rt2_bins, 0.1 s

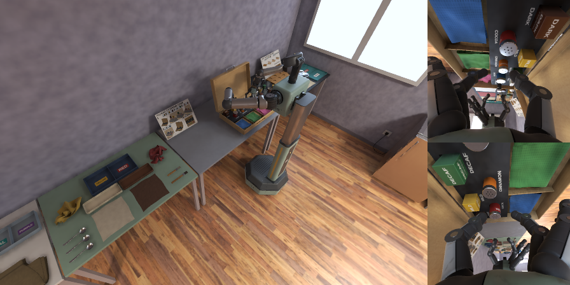R 531 -92 203, 1 45 -89, -100 1 0, 44, tips 0 -31 146, 23 100 131, 0 30 147, -23 102 130. L 532 113 205, 0 -45 -89, 100 0 0, 39, tips 0 29 145, 23 -99 132, 0 -27 147, -23 -103 129. Base. Camera -583 1442 1618, 49 -43 -76, -67 -74 -1

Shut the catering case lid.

0 128 128 128 128 128 128 33 128 117 126 128 121 132 128 140 127 128 121 132 128 128 128 128 128 128 176 128 128 128 128 128 128 128 128 128 128 128 128 128 128 128
